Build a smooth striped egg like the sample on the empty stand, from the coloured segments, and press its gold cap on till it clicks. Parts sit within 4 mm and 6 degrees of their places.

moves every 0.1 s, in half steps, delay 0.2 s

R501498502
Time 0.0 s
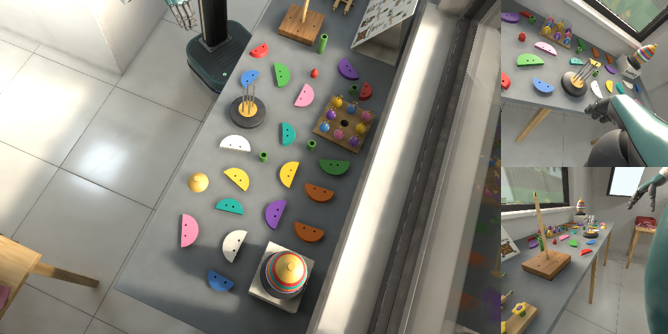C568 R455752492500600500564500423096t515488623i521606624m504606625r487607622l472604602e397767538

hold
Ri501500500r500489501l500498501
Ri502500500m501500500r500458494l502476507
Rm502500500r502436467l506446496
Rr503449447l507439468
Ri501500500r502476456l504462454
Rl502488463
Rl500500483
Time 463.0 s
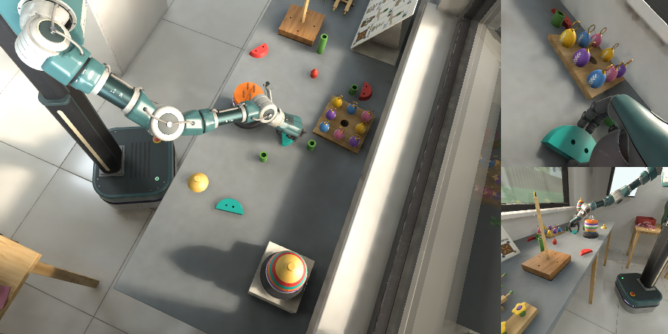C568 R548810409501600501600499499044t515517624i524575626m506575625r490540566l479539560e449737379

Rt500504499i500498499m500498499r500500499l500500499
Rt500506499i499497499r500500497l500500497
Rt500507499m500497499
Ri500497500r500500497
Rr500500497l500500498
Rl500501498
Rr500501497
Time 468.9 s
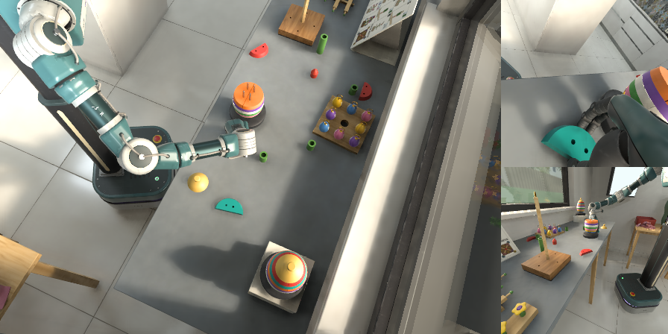C568 R496809401500600501476499597041t515518625i524574626m506573625r490541559l478541554e433735352

R453500532
R453500532500502500500e482498484
R455500532
R455500532500504500500
R457498531
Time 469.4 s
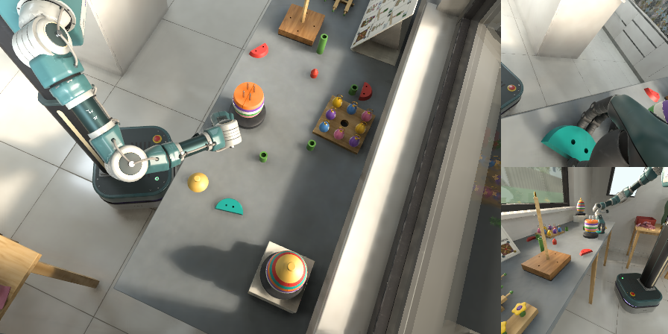C568 R484809409500600501476499597041t515518625i524574626m506573625r490541559l478541554e427735347

R462498528500504500500
R470500525
R478500519500502500500
R482500515
hold
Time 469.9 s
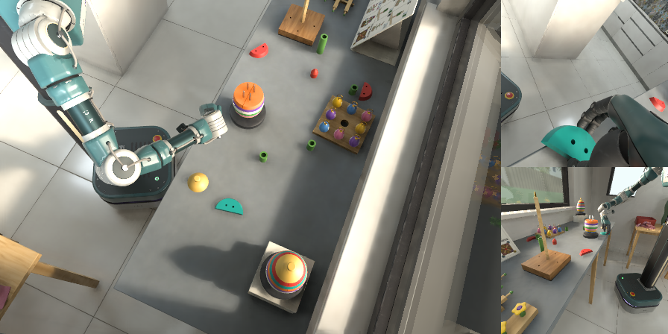C568 R473809417500600501480499598041t515518625i524574626m506573625r490541559l478541554e422736344

hold
hold
hold
hold
R499502503
hold
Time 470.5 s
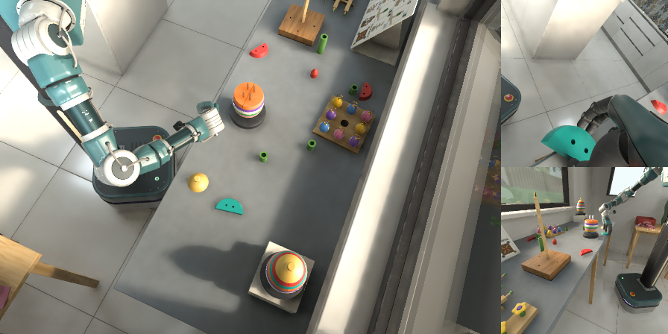C568 R472809418500600501480499598041t515518625i524574626m506574625r490541559l478541554e421736344

hold
Rt499504499m500499500
Rt500501500i500499500
Rt500499500i500501500m500501500
Rt500499500i500502500
Rt500498500i500502500m500502500
Rt500498500i500503500m500503500
Rt500495500i500506500m500506500r500500501l500500501
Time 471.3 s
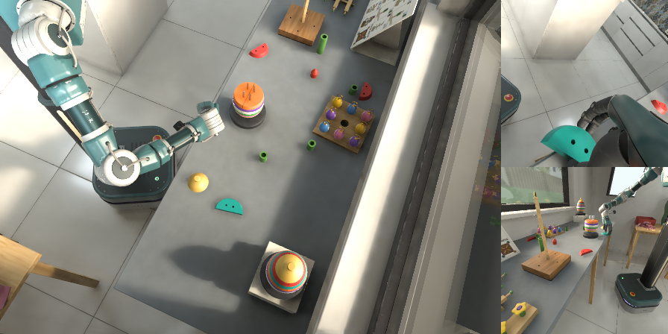C568 R472810418500600501480499598044t515516625i524576626m506575625r490541559l478541554e422736344

Rt500494500i500508500m500507500r500500502l500500502
Rt500496500m500506500r500500503
Rr500501503
Ri499500500r500500502l500500502
Rr500500502
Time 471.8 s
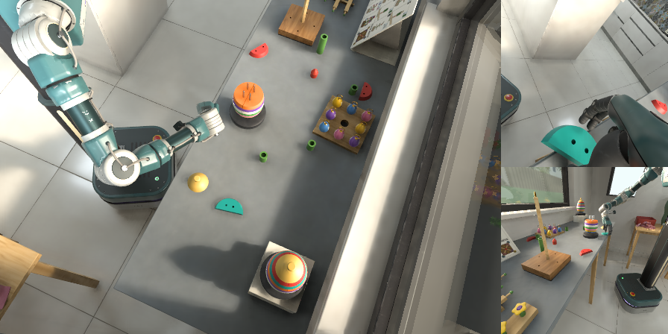C568 R472810418500600501480499598058t515510625i524584626m506583625r490541562l478541556e422736344

hold
Rr500500502l500500501
Rr500499502l501498502
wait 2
R498486501
R498472501
R498458501
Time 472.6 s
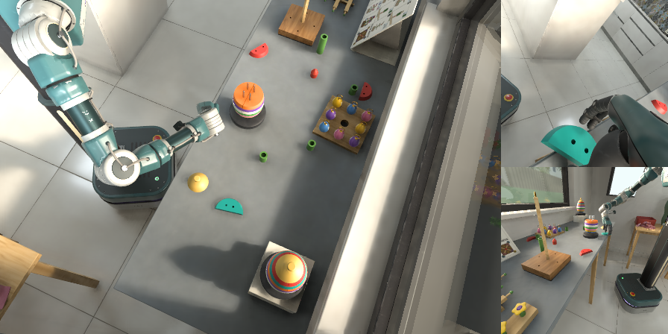C568 R472810418500600501480499598058t515510625i523583626m506583625r490540566l479539559e422736344

R497446499
R501434488500504500500
R505430473500506500500
R512452450501508502500
R520478429501510502500
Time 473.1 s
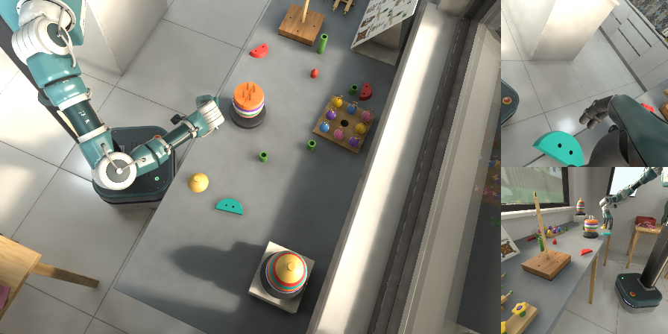C568 R472794415500600501482499598058t515510625i523583626m506583625r490540566l479539559e421729338

R524496417500512500500
R524500417500514500500
R524500419500514500500e486472478
R526500418498512501500
R526498418498512501500
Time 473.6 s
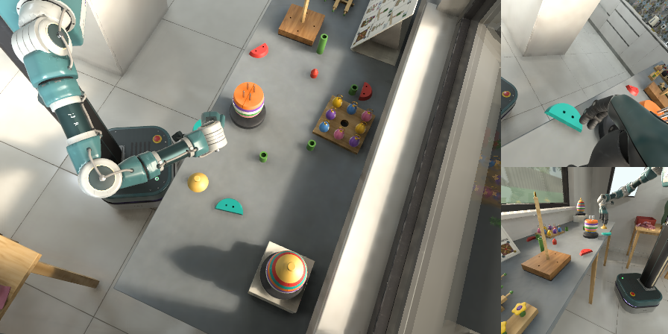C568 R478791396500600502493498600058t515510625i523583626m506583625r490540566l479539559e416723332

R524500419500514500500
R523502419499514498500
R522500418499514498500
R522498418500512500500
R523498419498512501500
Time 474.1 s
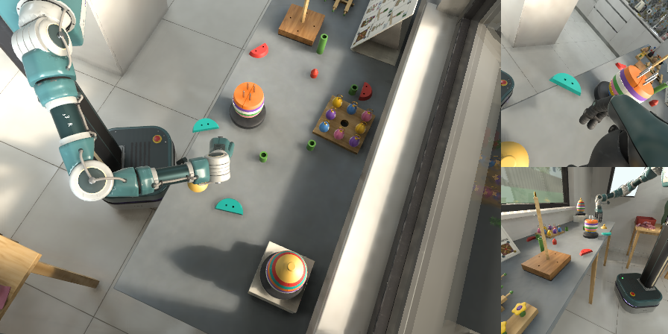C568 R486791372500600502505498600058t515510625i523583626m506583625r490540566l479539559e413718328

R525498420498512501500
R525500420499514498500
R523506421499514498500
R521514426498512501500
R513532452e534516522
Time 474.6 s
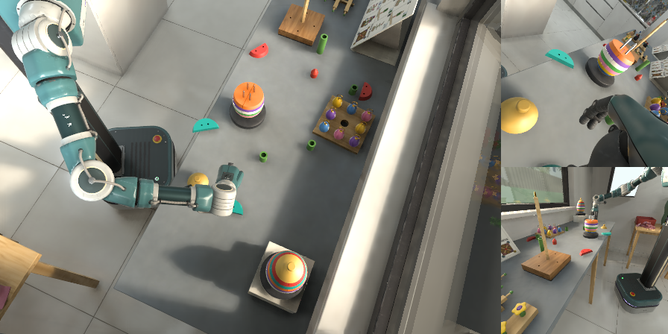C568 R493791349501600502517498598058t515510625i523583626m506583625r490540566l479539559e415717329

R506546480498502501500e529520524
R500542496497502499500e519522522
R496530502e513518518
R495516502e509510511
hold
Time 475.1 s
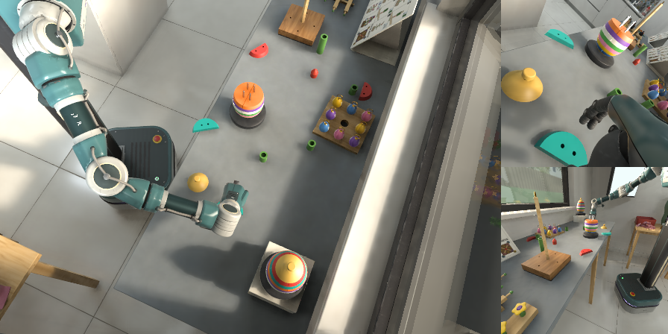C568 R496802340500600502522498597058t515510625i523583626m506583625r490540566l479539559e421723334

hold
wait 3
R497496503
hold
R496496502
hold
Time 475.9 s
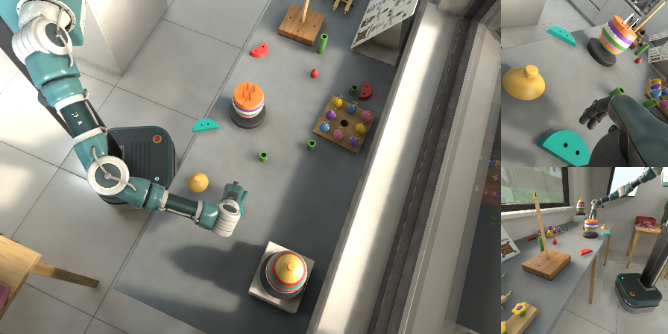C568 R495802340500600501522499597058t515510625i523583626m506583625r490540566l479539559e421723335

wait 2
R499502503
R500506504
R498508505
R497508503
R498508501
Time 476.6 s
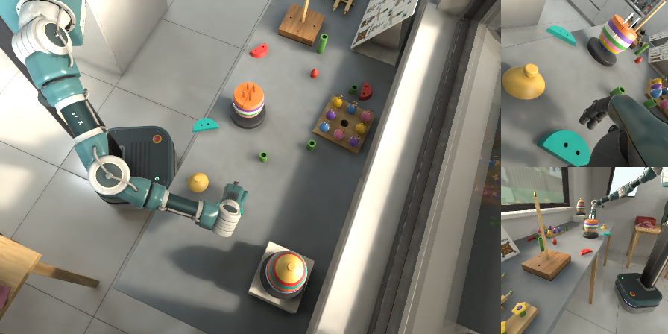C568 R496803340500600501522499597058t515510625i523583626m506583625r490540566l479539559e422723335

R499508503
R499508503
R497508503
R496508502
R496508502
